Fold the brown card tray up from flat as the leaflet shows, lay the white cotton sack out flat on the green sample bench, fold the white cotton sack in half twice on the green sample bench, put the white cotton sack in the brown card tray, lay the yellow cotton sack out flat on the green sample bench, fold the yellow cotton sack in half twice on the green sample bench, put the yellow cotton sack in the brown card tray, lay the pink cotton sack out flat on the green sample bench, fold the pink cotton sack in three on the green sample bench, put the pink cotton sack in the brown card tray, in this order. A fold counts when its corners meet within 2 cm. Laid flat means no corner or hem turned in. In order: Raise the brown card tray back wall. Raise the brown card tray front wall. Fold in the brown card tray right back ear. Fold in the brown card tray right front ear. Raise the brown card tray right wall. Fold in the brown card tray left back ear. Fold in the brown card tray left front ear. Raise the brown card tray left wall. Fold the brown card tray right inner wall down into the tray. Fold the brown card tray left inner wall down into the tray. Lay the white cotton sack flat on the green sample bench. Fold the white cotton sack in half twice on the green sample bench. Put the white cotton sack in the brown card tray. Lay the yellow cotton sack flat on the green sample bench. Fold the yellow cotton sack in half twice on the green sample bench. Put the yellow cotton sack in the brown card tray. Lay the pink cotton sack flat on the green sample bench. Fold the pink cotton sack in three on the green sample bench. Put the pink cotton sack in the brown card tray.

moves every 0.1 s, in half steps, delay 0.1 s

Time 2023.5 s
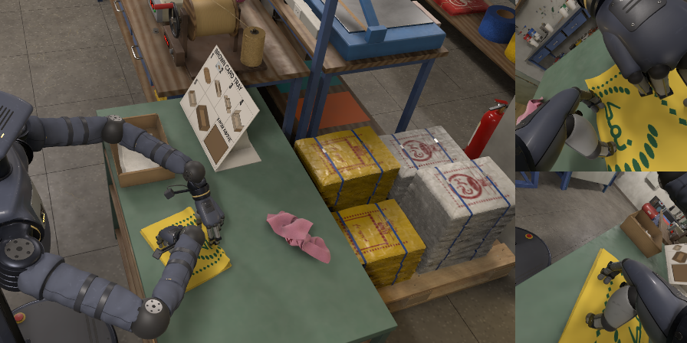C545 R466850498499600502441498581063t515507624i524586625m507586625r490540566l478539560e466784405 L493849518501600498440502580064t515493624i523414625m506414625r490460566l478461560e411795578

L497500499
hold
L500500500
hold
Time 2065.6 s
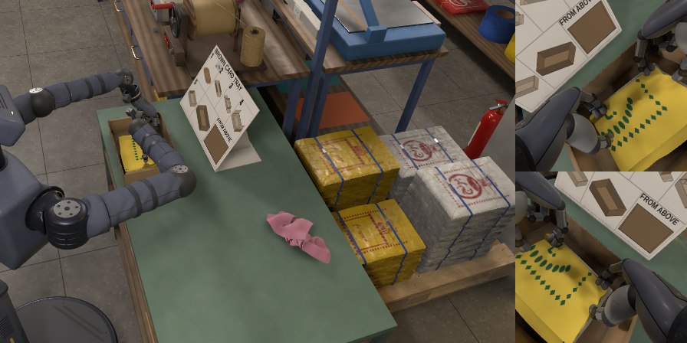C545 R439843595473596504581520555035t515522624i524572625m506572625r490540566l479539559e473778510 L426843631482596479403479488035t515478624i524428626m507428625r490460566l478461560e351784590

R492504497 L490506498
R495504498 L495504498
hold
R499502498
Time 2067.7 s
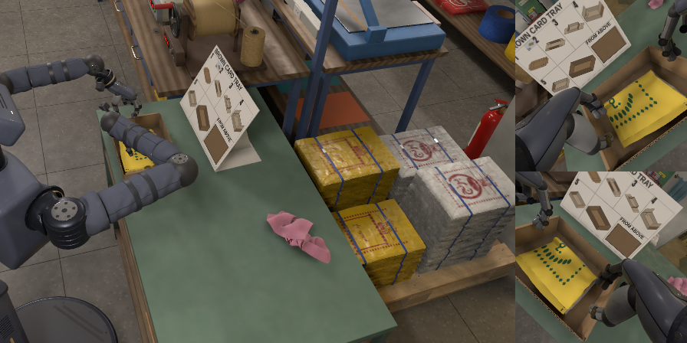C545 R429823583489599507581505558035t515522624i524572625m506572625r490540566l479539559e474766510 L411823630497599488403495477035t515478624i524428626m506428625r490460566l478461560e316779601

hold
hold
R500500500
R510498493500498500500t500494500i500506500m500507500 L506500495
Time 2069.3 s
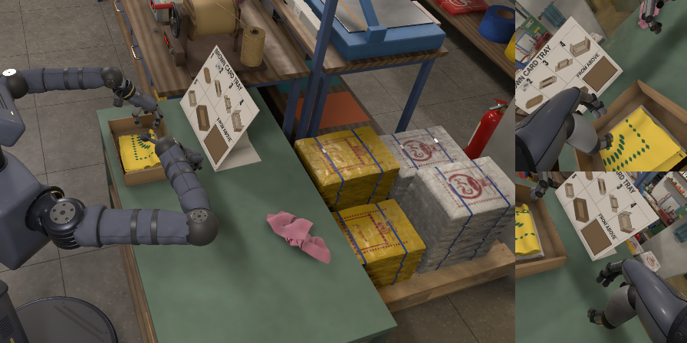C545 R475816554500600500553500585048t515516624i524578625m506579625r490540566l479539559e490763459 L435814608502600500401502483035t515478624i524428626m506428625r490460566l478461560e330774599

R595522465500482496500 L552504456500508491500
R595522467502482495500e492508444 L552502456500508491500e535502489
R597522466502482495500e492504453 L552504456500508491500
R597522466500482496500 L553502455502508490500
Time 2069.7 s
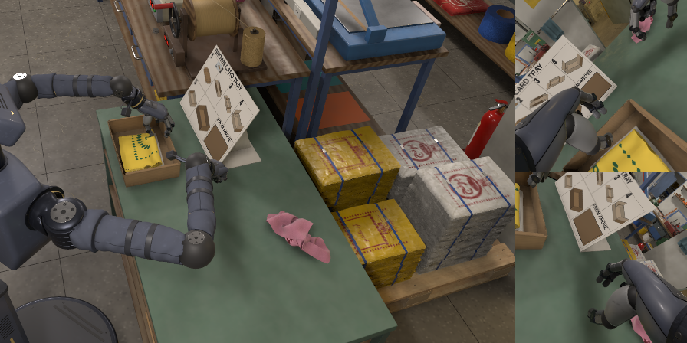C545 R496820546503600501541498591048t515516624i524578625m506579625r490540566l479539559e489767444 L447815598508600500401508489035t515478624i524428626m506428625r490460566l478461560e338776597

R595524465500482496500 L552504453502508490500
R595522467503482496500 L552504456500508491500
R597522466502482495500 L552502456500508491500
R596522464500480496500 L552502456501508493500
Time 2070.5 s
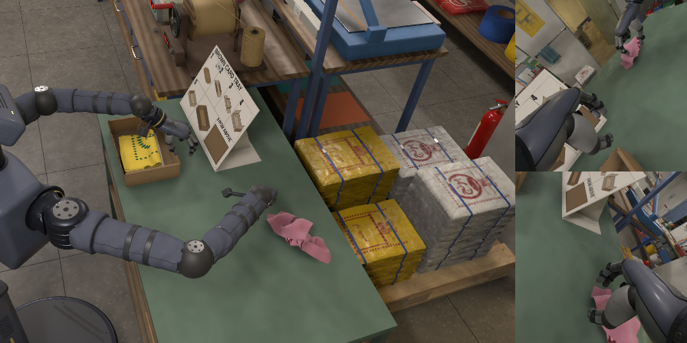C545 R537830532508600504515495599048t515516624i524578625m506579625r490540566l479539559e488771440 L469816579519598499402519502035t515478624i524428626m506428625r490460566l478461560e356780588

R513502495 L507500492
R502500499499498498500 L500500500501500497500
hold
hold
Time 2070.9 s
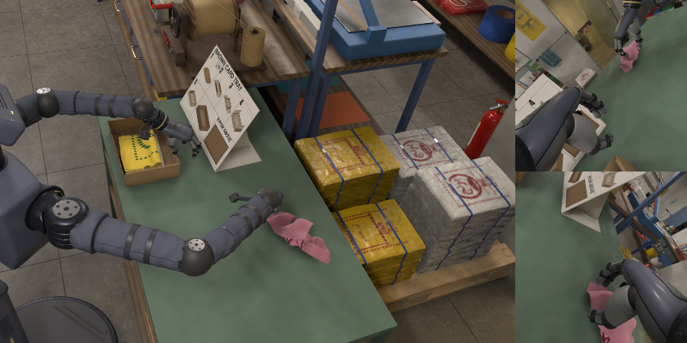C545 R540830530509600504512495599048t515516624i524578625m506579625r490540566l479539559e489772442 L471816578521598500402521502035t515478624i524428626m506428625r490460566l478461560e358780586

R502500504501514502500t500502500i499499500m500499500 L500500500
R505502509502528504500t501510499i499496500m500495499r500500499l500500499e502490499
R505504515500544504500t500503500i500499500m500498500r499500500l501500500
R506504520500556504500t501511499i500494500m500495499r500500498l500500499
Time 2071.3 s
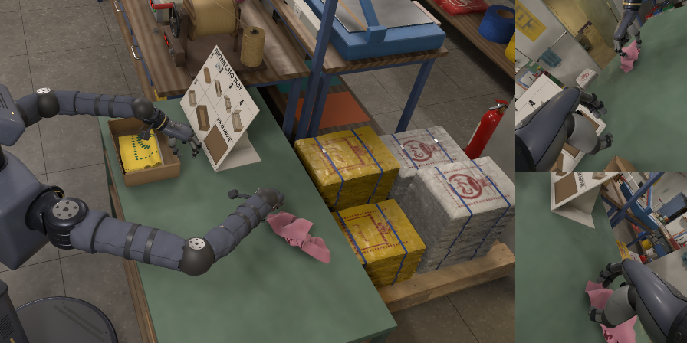C545 R541831532508600503526495596040t515521624i523576625m506576625r490540566l479539559e489771442 L471816577521598500402521502035t515478624i524428626m506428625r490460566l478461560e358780587

R505506522503560505500t499497501i500500501m500500501r500500501l500500501
R507506523503562505500
R508508521503564505500i500502500r500500501
R508508521503564505500t500497500
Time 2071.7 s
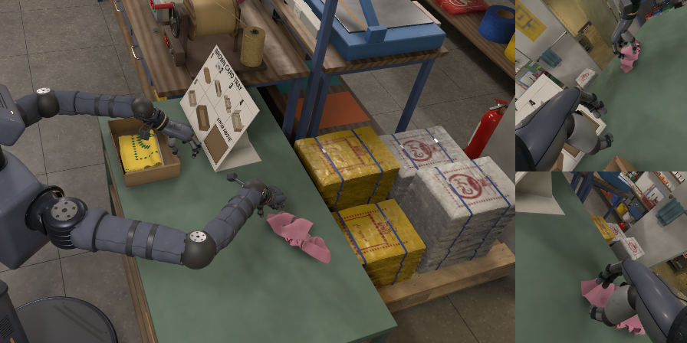C545 R542832536504600502566496575040t515520625i523575626m506575626r490540566l479539560e489769445 L471816578521598500402521502035t515478624i524428626m506428625r490460566l478461560e358780587

R508512521502562504500e503494550
R509516522501562502500 Le501492502
R511518521500564500500
R508522521500564500500
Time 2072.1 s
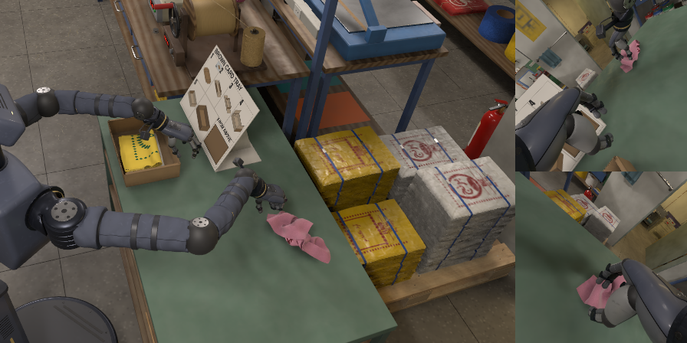C545 R544835541503600501593497537042t515518624i524575625m506575626r490540566l479539560e491768456 L471816578521598500402521502035t515478624i524428626m506428625r490460566l478461560e358780587

R509520522499562498500
R509522522497560499500
R507524519500554500500e486512583
R505528515500544500500
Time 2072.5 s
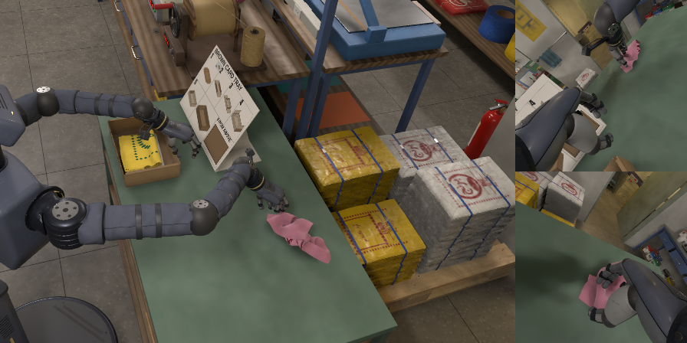C545 R547840545503600500600497491042t515518624i524575625m506575626r490540566l479539560e490771473 L471816578521598500402521502035t515478624i524428626m506428625r490460566l478461560e358779587

R504534507500524500500
R501540502500508500500
R501532497
R500524500
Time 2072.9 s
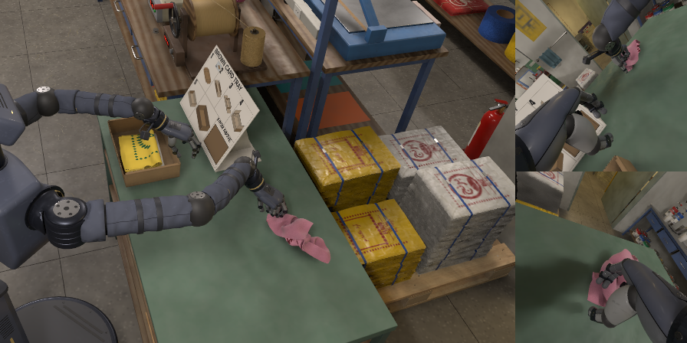C545 R547848547503600499597497475042t515518624i524575625m506575626r490540566l479539560e487775483 L471816578521598500402521502035t515478624i524428626m506428625r490460566l478461560e358779587

R498512501
hold
hold
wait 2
R500500500
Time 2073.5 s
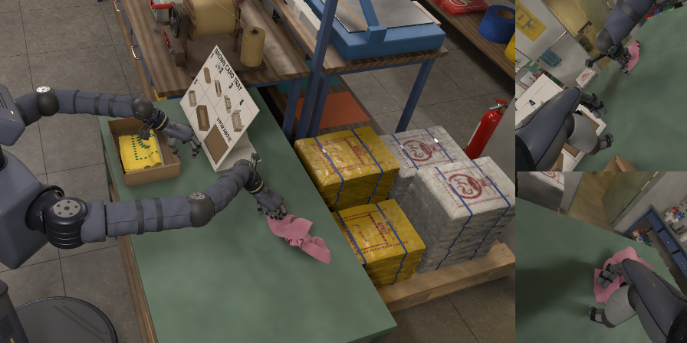C545 R547850547503600499597497476042t515518624i524575625m506575626r490540566l479539560e487777484 L471816578521598500402521502035t515478624i524428626m506428625r490460566l478461560e358779587

hold
R500502500
R500504500
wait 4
Rt500506500i500496500m500495500
hold
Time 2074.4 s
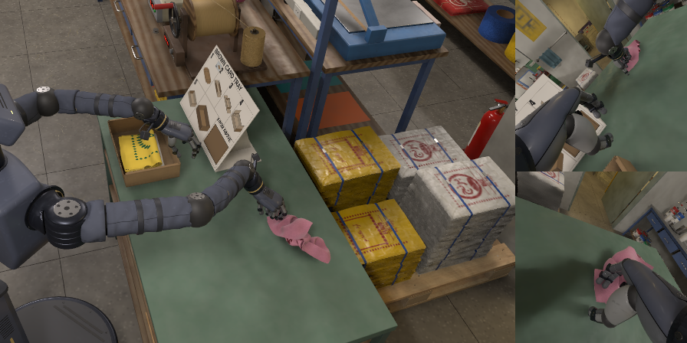C545 R547851547503600499597497476042t515518624i524575625m506575625r490540566l479539560e487777484 L471816578521598500402521502035t515478624i524428626m506428625r490460566l478461560e358779587

Ri500496500m500495500
Rt500505500i500496500m500495500
Rt500504500i500496500m500495500
Rt500504500i500496500m500495500
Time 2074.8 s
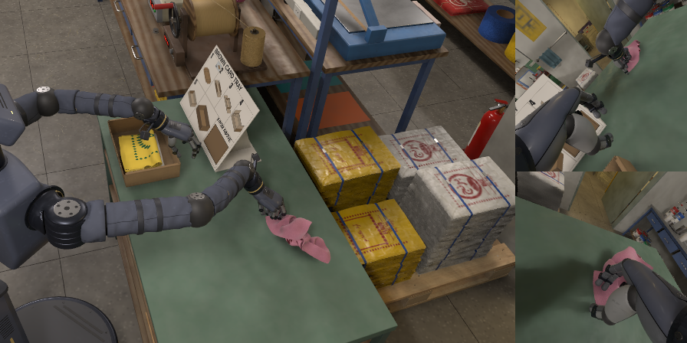C545 R547851547503600499597497476031t515524625i524570625m506569625r490540566l479539560e487777484 L471816578521598500402521502035t515478624i524428626m506428625r490460566l478461560e358779587

R500502500t500505500i500496500m500495500
Rt500505500i500496500m500495500
Rt500505500i500496500m500495500
Rt500505500i500496500m500496500
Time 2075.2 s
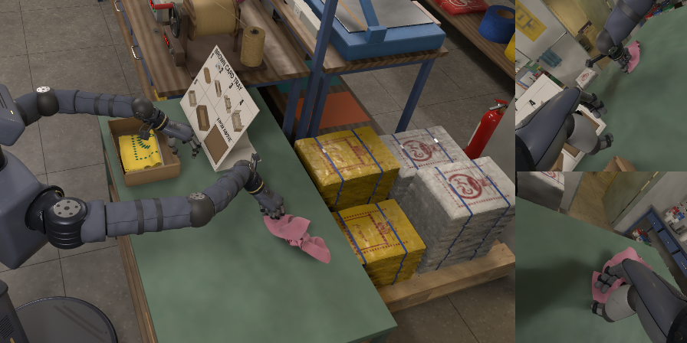C545 R547851547503600499597497476021t515529625i524566625m506563625r490540566l479539560e487777484 L471816578521598500402521502035t515478624i524428626m506428625r490460566l478461560e358779587

Rt500505500i500496500m500496500
R500504500t500505500i500496500m500496501
Rt500505500i500495500m500496501
Rt500506499i500495500m500496500
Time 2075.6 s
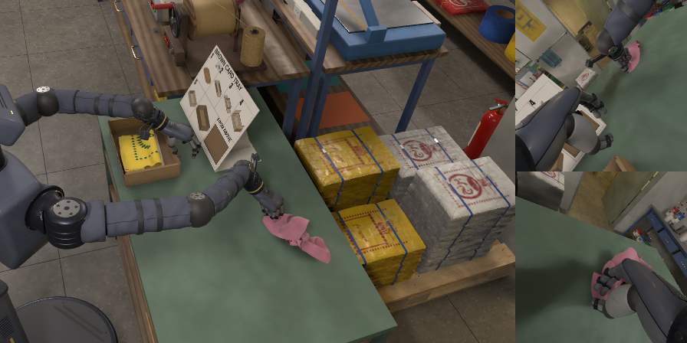C545 R547851547503600499597497476009t515535625i524560625m506557625r490540566l479539560e487777484 L471816578521598500402521502035t515478624i524428626m506428625r490460566l478461560e358779587

Rt500506500i500495500m500495500 L500500500
Rt500505500i500495500m500496500
Rt500505500i500495500m500496501
R500506500t500506500i500494500m500496501
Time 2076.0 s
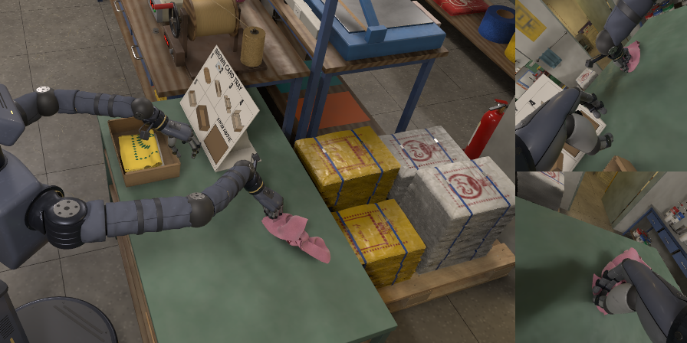C545 R547851547503600499597497476000t515541625i524554626m506551625r490540566l479539560e487777484 L471816577521598500402521502035t515478624i524428626m506428625r490460566l478461560e358779587

Ri500494499m500496500
R498506501t500504498i499497499m500499500
R498504501t500511496i498494498m499496498r500500498l500500499
Rt500516494i498493497m499494497r500500497l501500497
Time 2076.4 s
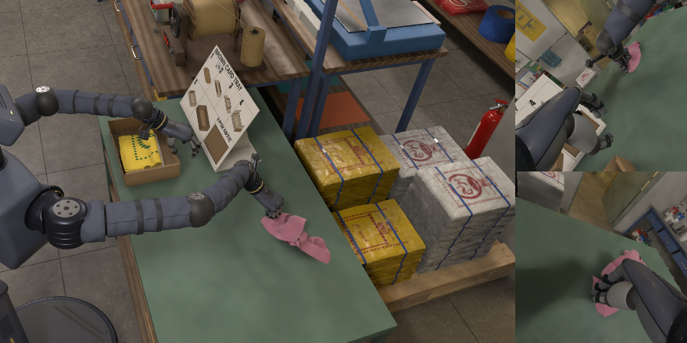C545 R547851547503600499597497476000t516542626i524550626m506548625r490540566l479539560e487777484 L471816577521598500402521502035t515478624i524428626m506428625r490460566l478461560e358779587

Rt501516495m499494498r500500497
Rr500500497l501501497
R499504498r500500497
R500506500r500500497l500500498
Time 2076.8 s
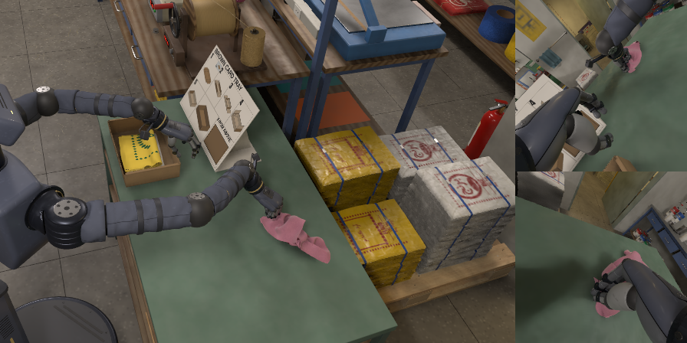C545 R547851547503600499597497476000t516544625i525550625m505546625r490540563l479540557e487777484 L471816578521598500402521502035t515478624i524428626m506428625r490460566l478461560e358779587

Rr500500497l500500498
Rl500500498
Rr500501497l500501498
R500504500l500501498
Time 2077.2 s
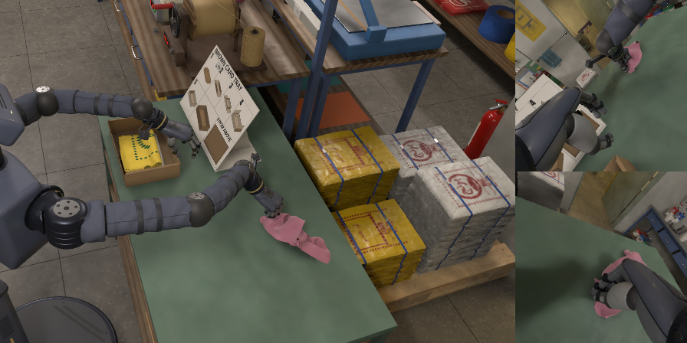C545 R547851547503600499597497476000t516544625i525550625m505545625r490540559l479540554e487777484 L471816577521598500402521502035t515478624i524428626m506428625r490460566l478461560e358779587

Rl500501498
Rr500501499
Rl500501499
Rr499501499
Rr499501499
Rt501520492i496490496m500493496
Rt502525489i495488495m499491494r500501500
R499498498t502525489i495487495
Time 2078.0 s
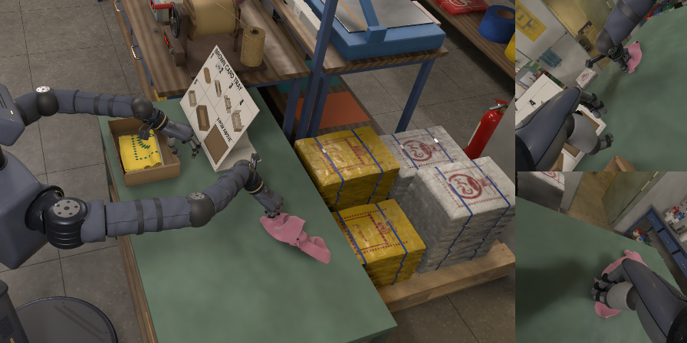C545 R547851547503600499597497476000t516545625i525550626m506545624r490542556l478542551e487777484 L471816577521598500402521502035t515478624i524428626m506428625r490460566l478461560e358779587

R499492498t501525489
R496474497
R489448497t501526489i496486494m498492495r500501499
R484430495
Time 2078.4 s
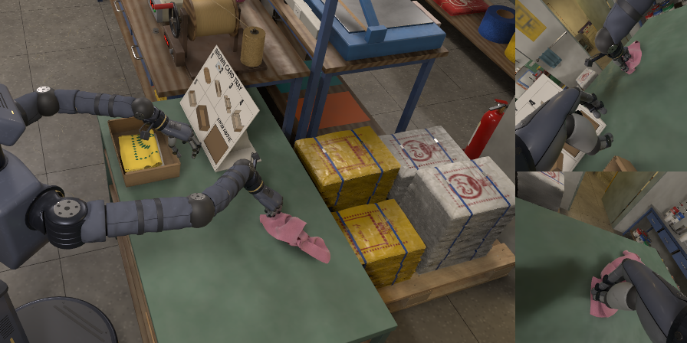C545 R547848546503600499597497476000t517545625i524551626m507545624r490543556l478542551e487776483 L471816578521598500402521502035t515478624i524428626m506428625r490460566l478461560e358779587

R483422493
R486430494
R489446497t499495500i498501500m501506502r500499503l501499502
R494468496r500498506l501498505
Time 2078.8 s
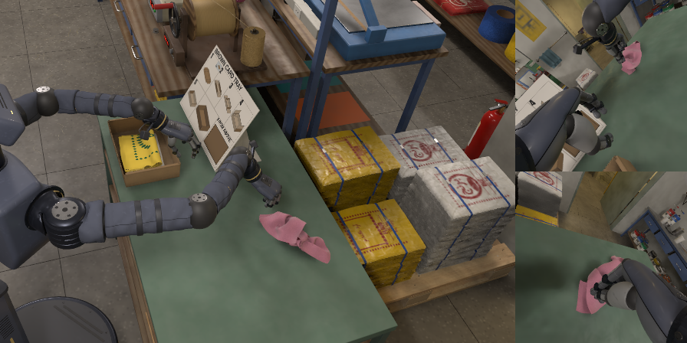C545 R543833545503600500597497476000t516548624i526549625m505544623r490543556l478542551e489769477 L471816577521598500402521502035t515478624i524428626m506428625r490460566l478461560e358779587

Rr500498507l501498506
R498498501t500506498i497494498m501501500
Rt500513495i497491497m500498499r500500501l500500501
Rt500512496r500500497l500500498
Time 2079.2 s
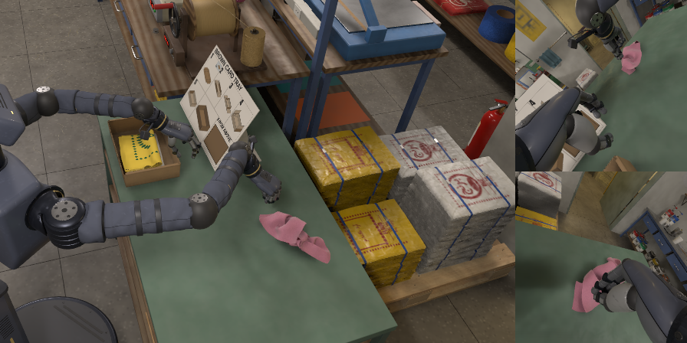C545 R543829545503600499597497476000t516546624i525552626m506546623r490541563l479540557e489768476 L471816578521598500402521502035t515478624i524428626m506428625r490460566l478461560e358779587

Rt500505498i498494498m500501501
Rt499502499i498495498m500502501r500500499
Rt499500499i498496498m500503501r500500502l500500501
Rt500504498i498495498m500501500
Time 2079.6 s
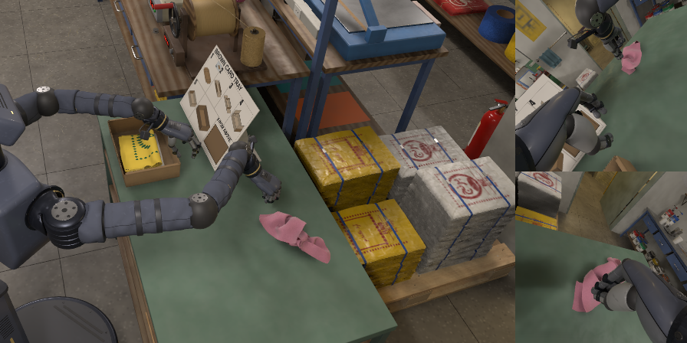C545 R543829545503600499597497476000t516547624i525552626m506546623r490541560l479540555e489768476 L471816578521598500402521502035t515478624i524428626m506428625r490460566l478461560e358779587

Rt500511496i497491497m500498499r500500501
Rt501517493i497488496m500496498r500501498l501501498
Rt501513495i497490496m500498499r500500497
Rt500504499i498494498m500501501r500501497
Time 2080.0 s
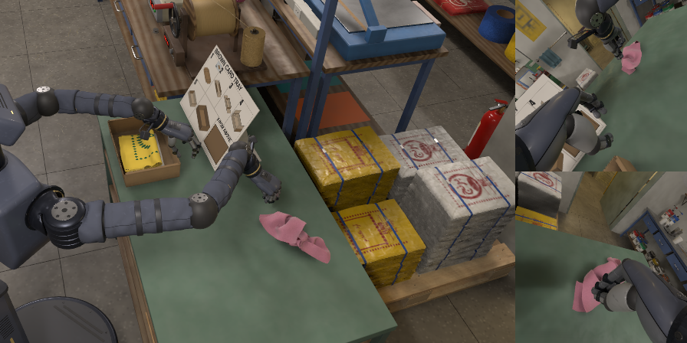C545 R543829545503600499597497476000t516547623i524552626m506545623r490541562l478540556e489768476 L471816578521598500402521502035t515478624i524428626m506428625r490460566l478461560e358779587

Rt499501499i498497498m500503501r499500500l500499500
Rr500500502l500499502
Rt500503498i499496498m501502501r500499503
Rt501510496i498493497m500499500r500500501
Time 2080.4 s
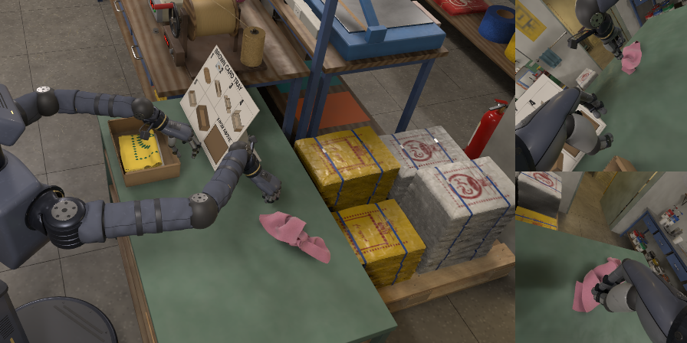C545 R543829545503600499597497476000t516546624i524551626m505545622r490541561l479540555e489768476 L471816578521598500402521502035t515478624i524428626m506428625r490460566l478461560e358779587

Rt501513495i498492496m500499499r500500499l500501499
Rt500511496i498494497m500500499r500501498l500501498
Rt500508497i498495498m500501500
Ri498496498m500501501r500500499
Rt500509497i498495498m500500501
Rt501510496i498494497m500499500
Rt501509497i498495498m500501500
Rt500507498i499496498m500502501
Rt500508497i498495498m500501500
Rt500507497m501501501
Rt500505498i499496498m501502501r500500501l501500501
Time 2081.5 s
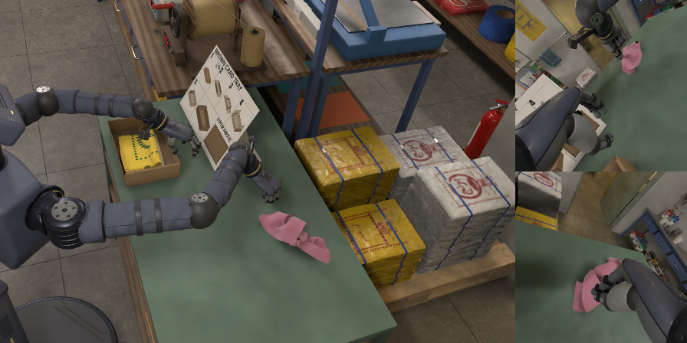C545 R543829545503600499597497476000t516546624i524550626m506545623r490541560l478541554e489768476 L471816578521598500402521502035t515478624i524428626m506428625r490460566l478461560e358779587

Rt500507497i499495498m500501501
R502504499500498500500t500505498i499500500m500503501
R504512500500492500500t499494500i500507500m501512502r500500502l500500502e500498500 Le500500500
R508524503500486500500t499480501i500516501m501519502r500498503
R512536505500478500500t499474501i500519499m501523502r500498504
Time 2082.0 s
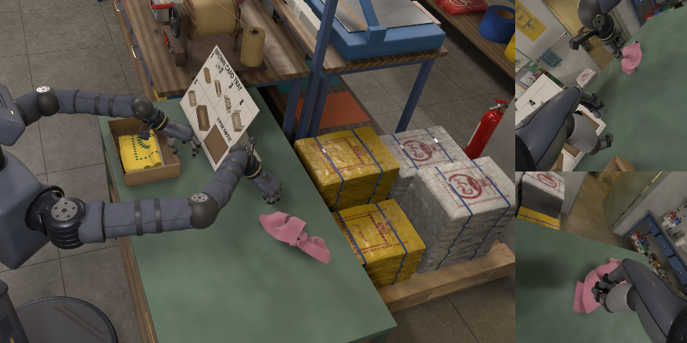C545 R543830545503600499598497478000t516546623i524553627m506547622r490541561l479541555e489768476 L471816578521598500402521502035t515478624i524428626m506428625r490460566l478461560e358779587

R515546503500474500500i500517499m500520502l500500502
R517546503500474500500i499509499r500500502
R514544502500476500500
R508540503500482500500r500501501l500499501
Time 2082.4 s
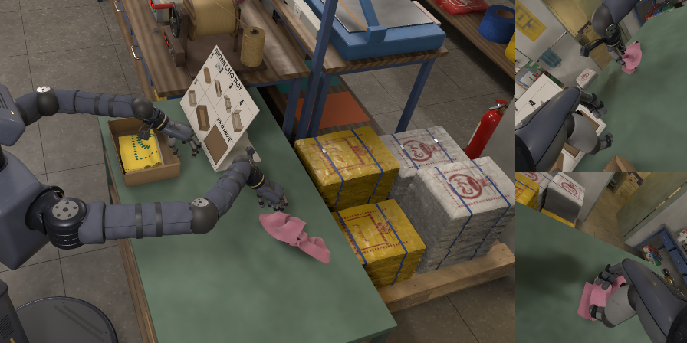C545 R547840546503600499600497498037t515521624i524573625m506573625r490540565l479540558e489771474 L471816578521598500402521502035t515478624i524428626m506428625r490460566l478461560e358779587

R505536502500490500500
R501534502
R498530501l500499501
R500522500
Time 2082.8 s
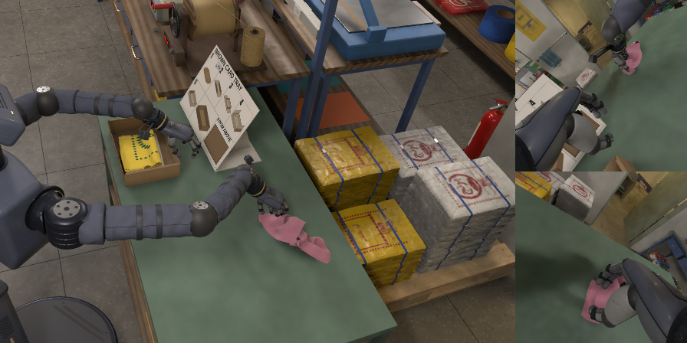C545 R547848546502600499600498505038t515520624i523573625m506573625r490540566l478539559e489775475 L471816578521598500402521502035t515478624i524428626m506428625r490460566l478461560e358779587

R500516500
hold
hold
hold
hold
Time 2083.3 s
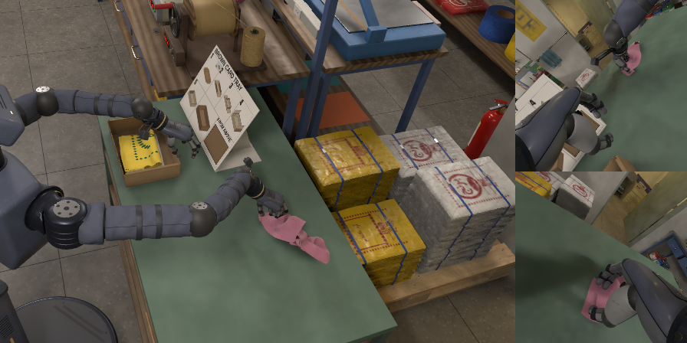C545 R548850546503600500600497505038t515520624i523573625m506572624r490540566l478539560e489777475 L471816578521598500402521502035t515478624i524428626m506428625r490460566l478461560e358779587

Rm500502502
hold
hold
Rm501503502
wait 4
Rt500504500i500495500m500496501
R496506500
R493506499t500504500i500495500m500495500
R493504499t500503500i500495500m500495500
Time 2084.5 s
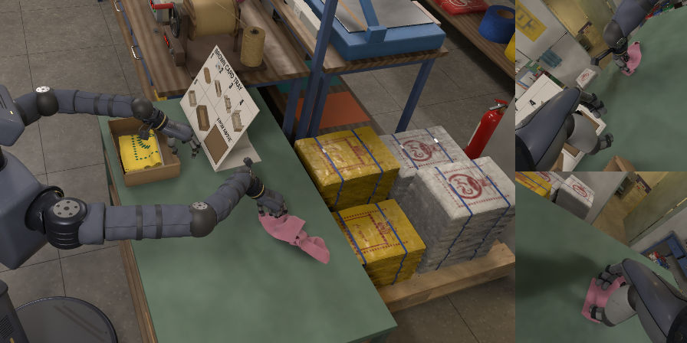C545 R547850546503600500600497505032t515523624i523570625m507569625r490540566l478539560e489777475 L471816577521598500402521502035t515478624i524428626m506428625r490460566l478461560e358779587

R493504499t500503500i500495500m500495500
R493504499t500503500i500495500m500496500
R493504499t500503500i500495500m500496500
R495504498t500504500i500495500m500496500
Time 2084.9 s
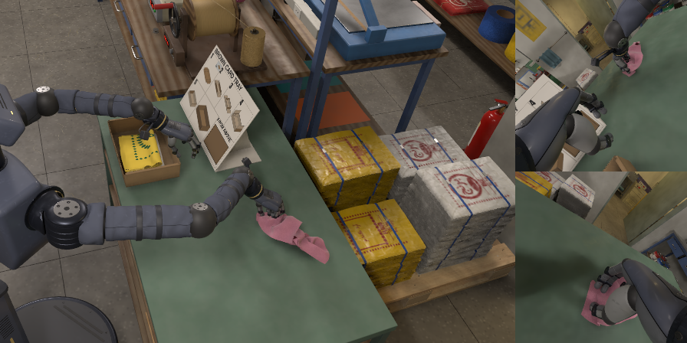C545 R546850546503600500600497505023t515526624i523565625m507564625r490540566l478539560e489777475 L471816577521598500402521502035t515478624i524428626m506428625r490460566l478461560e358779587

R495504498i500495500m500496501
R493506499t499504500i500495500m500496501
R493506499t499504500i500495500m500496501
Rt500505500i500495500m500495500
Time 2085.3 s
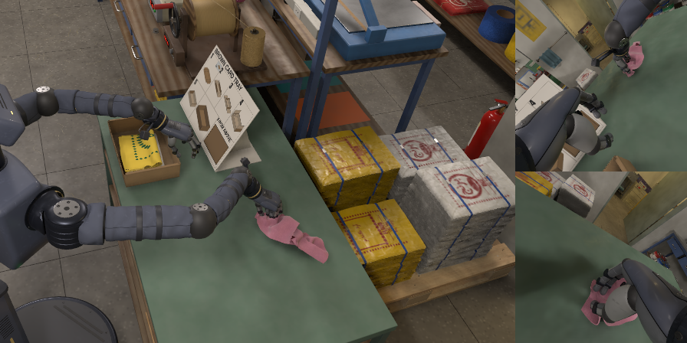C545 R545850546503600500600497505014t515529624i523558626m507559625r490540566l478539560e489777474 L471816577521598500402521502035t515478624i524428626m506428625r490460566l478461560e358779587

Rt500505500i500494500m500495500
Rt500505500i500494499m500495500
Rt500506500i500494499m500496501
Rt500506500i500496499m500496501
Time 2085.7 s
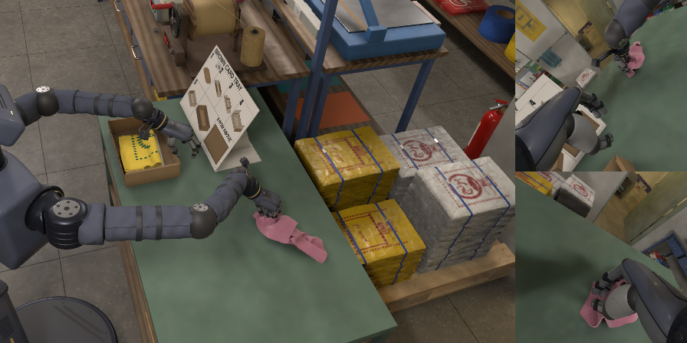C545 R544850546503600500600497505004t515533625i524551626m507554625r490540566l478539560e489777474 L471816577521598500402521502035t515478624i524428626m506428625r490460566l478461560e358779587

Rt500506499m500496500
Rt500507499m500501500
Rt500507499m500501500
hold
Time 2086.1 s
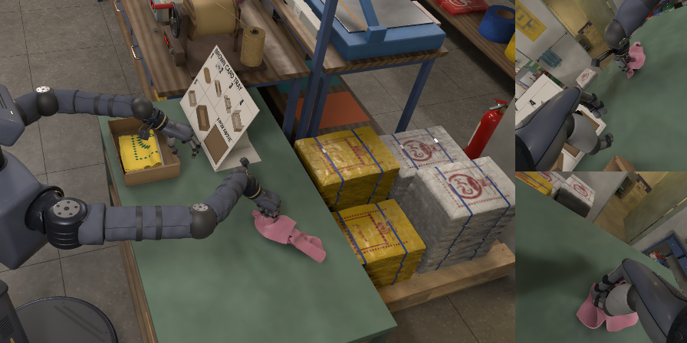C545 R545851546503600500600497505000t515538625i524548625m507549625r490540566l478539560e489777474 L471816577521598500402521502035t515478624i524428626m506428625r490460566l478461560e358779587

Rt500507500m500501501
R499504498t500507499
R499494498i499498499
R492480497t502519493i497491496m499491497r500500498l501501499
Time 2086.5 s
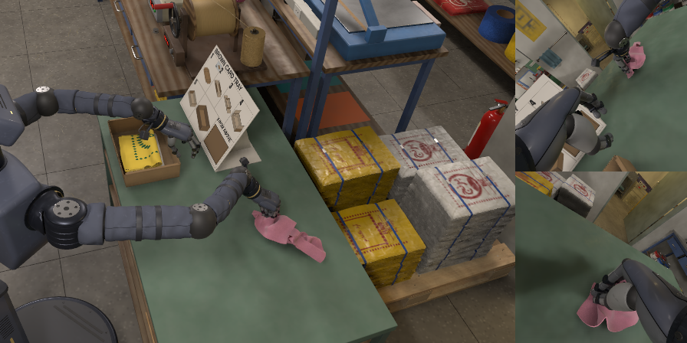C545 R544850546503600500600497505000t515541626i524549625m507551625r490540566l478539560e489776474 L471816577521598500402521502035t515478624i524428626m506428625r490460566l478461560e358779587

R472456494t504533485i494484493m498484492r500500497l501500497
R457440490502500499500t507545473i491478488m497478486l501500497
R457444490r500500497l501500497
R467462492i491480489m497480486r500500497l501500497
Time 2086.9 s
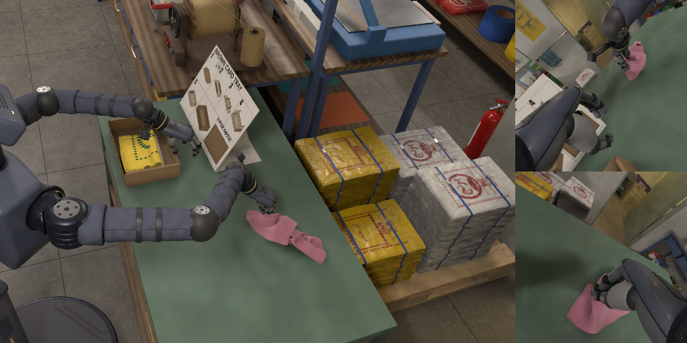C545 R539842545503600500600497505000t515547624i525547625m506548625r490540564l479539557e490773468 L471816578521598500402521502035t515478624i524428626m506428625r490460566l478461560e358779587

R483482497t506540474r500500497
Rt500496501i499501501m500503501r500500497l500500498
Rt500495501i499503501r499501499l499501500
Rr499501502l500501502
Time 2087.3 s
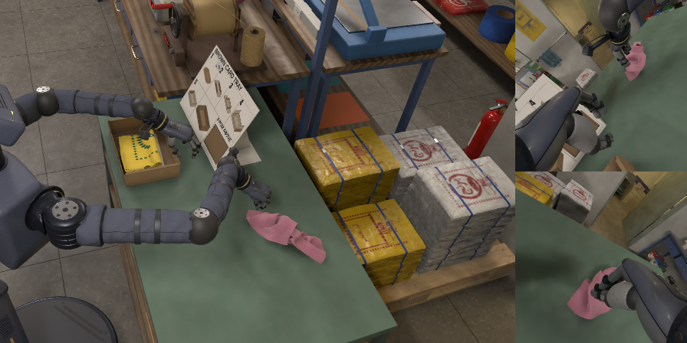C545 R535837544503600500600497505000t515548624i525548625m506548625r491540560l479539554e491771465 L471816578521598500402521502035t515478624i524428626m506428625r490460566l478461560e358779587

Rt500505497i498497498m500497498r500500504l500500503
Rt501509496i498494497m500495497r500500503
Rt502518492i497490496m499491495r500501500
R500500500500502500500t504528485i496485493m499487492r500500498l500501499
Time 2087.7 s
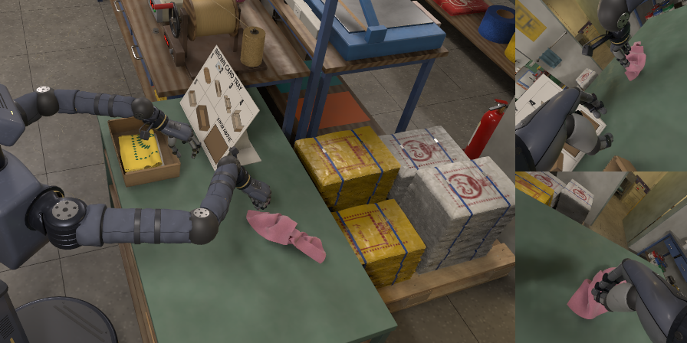C545 R535837544503600500600497505000t515545624i524550625m506550625r490540563l479539557e491771465 L471816578521598500402521502035t515478624i524428626m506428625r490460566l478461560e358779587

R501502502500506500500t503518491i497492496m500494495r500500499l500500499
R502506504500510500500t502494499i501507499m501509499r500500502l500500501
R501510506500516500500t501476501i503513499m501518501r500499503
R502514508500520500500t500474503i501516501m501521502r500499503
